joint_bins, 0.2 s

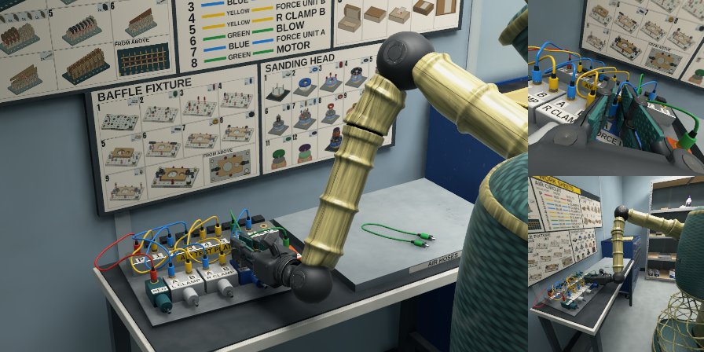R joints 113 1 32 114 12 90 151, 797 32 84, 100 1 -7, 1 -100 0, 12. Torso joints 533. Base. Camera -415 922 931, 72 -57 -41, -63 -78 -2

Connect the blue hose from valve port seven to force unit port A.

127 128 128 128 128 127 128 56 128 128 128 128
